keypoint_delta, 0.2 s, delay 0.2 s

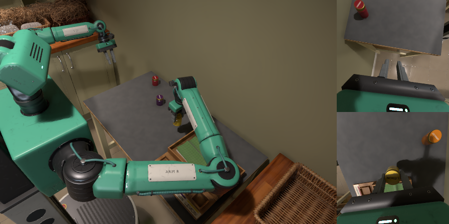R 63 741 708, -9 99 10, 76 0 65, 41. L -331 734 1172, 28 90 -33, -77 0 -64, 22. Base. Camera 863, 2 71 71, 100 -3 0

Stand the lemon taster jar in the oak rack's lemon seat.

R525499400507501506490501491 L499500500 B500500500
